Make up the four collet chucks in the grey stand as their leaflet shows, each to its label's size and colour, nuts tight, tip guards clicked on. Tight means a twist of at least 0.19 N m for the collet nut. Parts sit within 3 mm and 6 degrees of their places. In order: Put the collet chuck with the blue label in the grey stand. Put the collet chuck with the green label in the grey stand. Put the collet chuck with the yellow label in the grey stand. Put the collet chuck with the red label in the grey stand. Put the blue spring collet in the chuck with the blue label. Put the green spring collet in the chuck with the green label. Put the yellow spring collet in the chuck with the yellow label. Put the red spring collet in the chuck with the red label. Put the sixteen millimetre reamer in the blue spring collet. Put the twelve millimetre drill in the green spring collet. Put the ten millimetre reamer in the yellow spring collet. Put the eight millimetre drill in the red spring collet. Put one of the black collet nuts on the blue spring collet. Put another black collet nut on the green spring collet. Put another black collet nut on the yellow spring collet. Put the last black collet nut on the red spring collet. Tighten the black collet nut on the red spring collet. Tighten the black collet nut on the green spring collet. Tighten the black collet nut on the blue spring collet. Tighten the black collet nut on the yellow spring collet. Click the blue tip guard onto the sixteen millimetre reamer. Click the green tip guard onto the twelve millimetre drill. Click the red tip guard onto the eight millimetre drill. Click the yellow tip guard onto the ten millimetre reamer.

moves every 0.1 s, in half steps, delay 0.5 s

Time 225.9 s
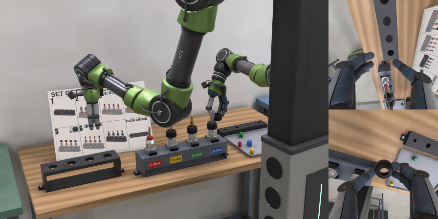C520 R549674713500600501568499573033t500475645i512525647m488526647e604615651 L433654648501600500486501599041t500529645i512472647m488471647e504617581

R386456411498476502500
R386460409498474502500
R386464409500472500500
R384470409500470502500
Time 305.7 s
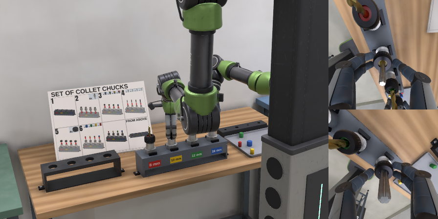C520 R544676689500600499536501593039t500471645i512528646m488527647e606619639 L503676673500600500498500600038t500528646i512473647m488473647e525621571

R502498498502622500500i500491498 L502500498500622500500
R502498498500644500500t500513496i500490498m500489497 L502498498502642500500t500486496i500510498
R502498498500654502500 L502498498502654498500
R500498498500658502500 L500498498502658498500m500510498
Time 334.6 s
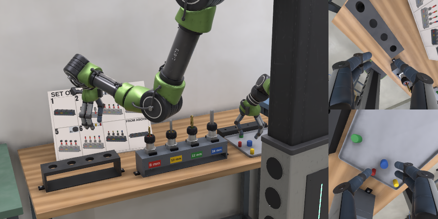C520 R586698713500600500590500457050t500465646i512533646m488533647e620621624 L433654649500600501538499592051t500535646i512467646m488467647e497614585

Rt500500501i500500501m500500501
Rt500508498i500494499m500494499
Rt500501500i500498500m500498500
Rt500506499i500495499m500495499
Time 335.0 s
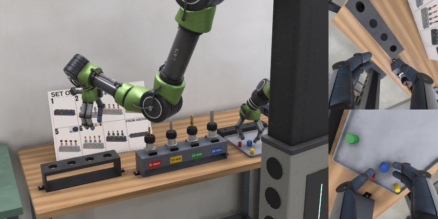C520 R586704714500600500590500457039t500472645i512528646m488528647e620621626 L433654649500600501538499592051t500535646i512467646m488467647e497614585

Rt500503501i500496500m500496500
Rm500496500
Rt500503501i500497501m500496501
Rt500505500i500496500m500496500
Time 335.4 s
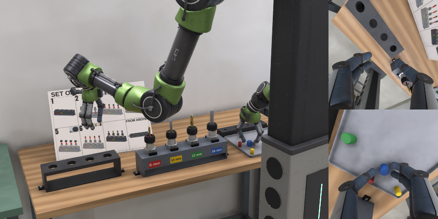C520 R587706714500600500590500457029t500477645i512524647m488523647e620621626 L433654649500600501538499592051t500535646i512467646m488467647e497614585

Rt500501500i500496500m500501500
Rt500499499i500495500m500501499
Rt500503499i500499500m500497499
Rt500508498i500498499m500494499
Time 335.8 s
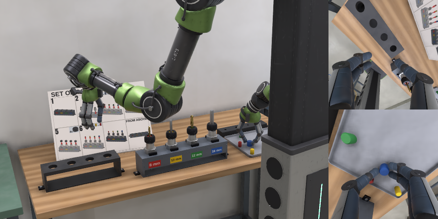C520 R587706714500600500590500457019t500482645i512518646m488518646e620621626 L433654649500600501538499592051t500535646i512467646m488467647e497614585

Rt500506498i500500499m500496499
Rt500505499i500499499m500496499
R502496498t500504499i500498499m500495499
R500470498500498500500i500497499
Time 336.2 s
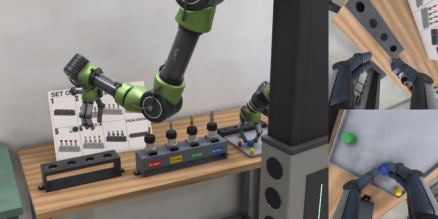C520 R586706714500600500590500457017t500483646i512515647m488518647e620621626 L433654649500600501538499592051t500535646i512467646m488467647e497614585

R498438498500496500500
R490400492500494500500m500495498
R478378485500490500500
R461368475500488500500t500505498i500497499m500494498
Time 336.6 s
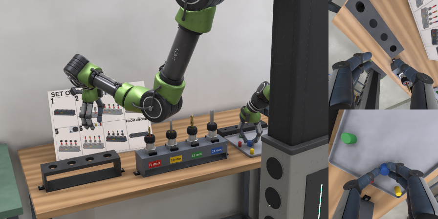C520 R586706714500600500590500457015t500485645i512516646m488518647e620621626 L433654649500600501538499592051t500535646i512467646m488467647e497614585

R445370465500488500500
R431376458500490500500t500506498i500496499
R421382454500492500500
R413392448498494500500t500505498
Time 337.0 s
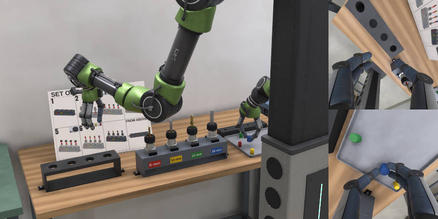C520 R586698713500600500591500458015t500485646i512516646m488517647e620621624 L433654649500600501538499592051t500535646i512467646m488467647e497614585

R405398444498494500500
R398406443498494502500
R396414441500494502500
R396430439500494502500
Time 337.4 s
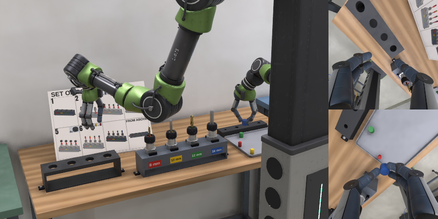C520 R578677709500600501593500464014t500485645i512516646m488517647e621621620 L433654649500600501538499592051t500535646i512467646m488467647e497614585

R400448443500494502500
R423480454498494502500
R449508469498494500500
R476518485t500504499i500497499
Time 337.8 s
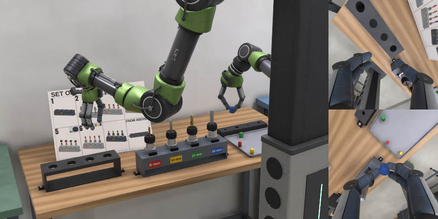C520 R563660700500600500595500467014t500485645i512516646m488517647e621621621 L433654649500600501538500592051t500535646i512467646m488467647e497614585

Rt500503499i500498499
hold
R502500498
R502500498500500502500m500495498
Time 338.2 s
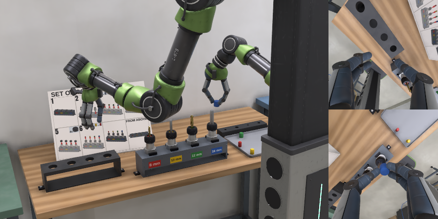C520 R547651691500600501596500471014t500485645i512516646m488517647e619621624 L433654649500600501538499592051t500535646i512467646m488467647e497614585

hold
hold
hold
R504500498t500507498i500496499m500493498
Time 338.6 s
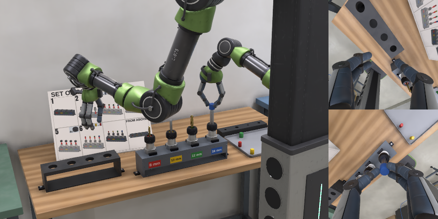C520 R543653690500600500596500472015t500484645i512516646m488517647e618621625 L433654649500600501538499592051t500535646i512467646m488467647e497614585

R504502498t500510496i500494498m500490497
R504506498t500511496i500493498
R502510498
R502512498
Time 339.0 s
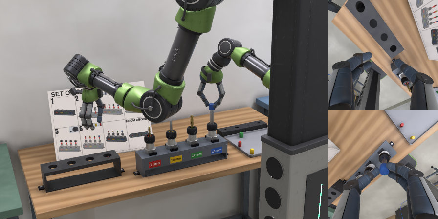C520 R543653689500600500596500472015t500484646i512516646m488517647e618621625 L433654649500600501538499592051t500535646i512467646m488467647e497614585

R502512498t500508497i500495498
R502512500
R502512500
R502514500
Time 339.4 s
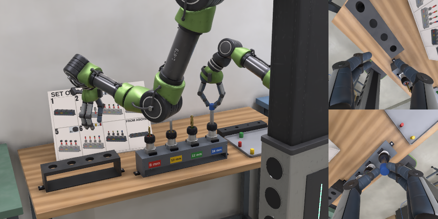C520 R544654689500600500596500472013t500485645i512515646m488517647e619621624 L433654649500600501538499592051t500535646i512467646m488467647e497614585

R502514498
R502514498
R502512498
R502512500
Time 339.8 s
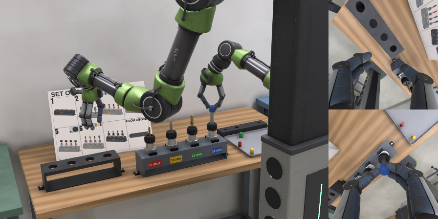C520 R544656689500600500596500472013t500486645i512515646m488517647e619621624 L433654649500600501538499592051t500535646i512467646m488467647e497614585

R502514498
Rt500509497i500494498m500489496
R504512498t500510496i500493498m500488495
Rt500511496i500492498m500487495
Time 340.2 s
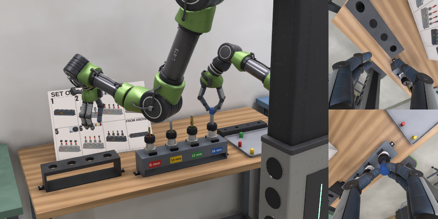C520 R544659689500600500596500472013t500486645i512515646m488517647e619621624 L433654649500600501538499592051t500535646i512467646m488467647e497614585

Rm500488496
Ri500493498
hold
Rt500509497i500495498m500491497
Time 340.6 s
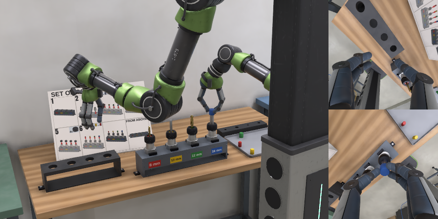C520 R543660689499600500596501472013t500486645i512515646m488516646e619621623 L433654649500600501538499592051t500535646i512467646m488467647e497614585

R504506498t500503499i500498499m500497499
R504502498t500499500i500501500m500501500
Rt500498500i500502500m500502500
R502496498t500497500i500504500m500503500
R504482500500498500500t500496500i500505500m500504500
R506464504500494500500t500492500i500509501m500508501
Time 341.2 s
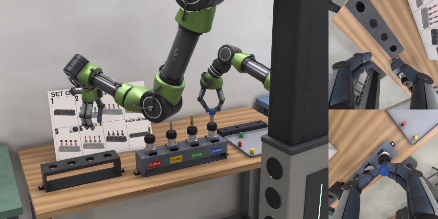C520 R543660689499600500596501472014t500484645i512514645m488516646e619621623 L433654649500600501538499592051t500535646i512467646m488467647e497614585

R519462520500490500500i500506501m500505501
R535472541500486500500t500496500
R558496567500484498500
R572516586500484498500
R583536598500482498500
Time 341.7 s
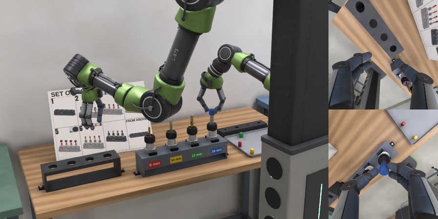C520 R544659689500600500596500473022t500480645i512518645m488520646e619621623 L433654649500600501538499592051t500535646i512467646m488467647e497614585

R585548600500482500500i500501500
R583558598500482500500
R581564596500482500500
R578570592502482500500
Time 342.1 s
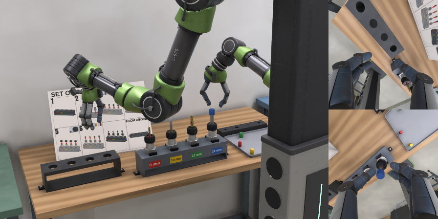C520 R549655696500600500598500480031t500475645i512523646m488524647e618621626 L433654649500600501538499592051t500535646i512467646m488467647e497614585

R574578588502482500500
R570586582502484500500
R566596576502486498500
R556606565502488498500
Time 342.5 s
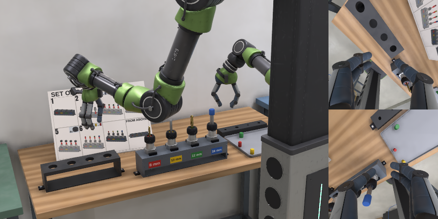C520 R562663713500600499600500490032t500475645i512524646m488524647e616621633 L433654649500600501538499592051t500535646i512467646m488467647e497614585

R545612551500488498500
R531604531500490500500
R518586518502492500500
R508556504
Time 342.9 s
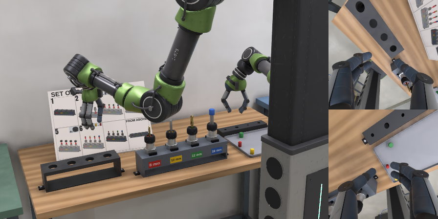C520 R574676727500600499600500500032t500475645i512524646m488524647e615619643 L433654649500600501538499592051t500535646i512467646m488467647e497614585

R504528500
hold
hold
hold
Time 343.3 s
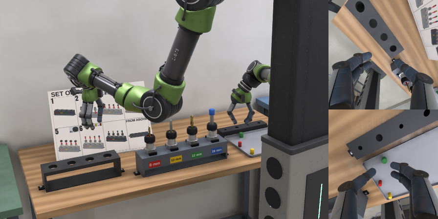C520 R580694736500600499600500506032t500475645i512524646m488524647e614615655 L433654649500600501538499592051t500535646i512467646m488467647e497614585

hold
R498512498t500501500m500499500
R496526498t500504499i500497499m500496499
R496536498t500503500i500497500m500497500
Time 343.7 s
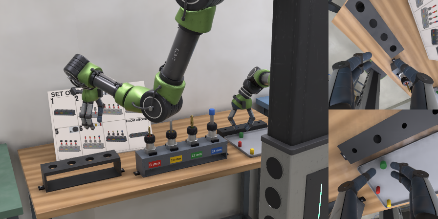C520 R581699736501600500600499508032t500475645i512524646m488524647e614614658 L433654649500600501538499592051t500535646i512467646m488467647e497614585

R498536498500500502500t500503500i500498500
R500526498t500507498i500495499m500495499
Rt500501500i500500501m500499500
Rt500504499i500496500m500496499
Rt500497502i500500501m500501501
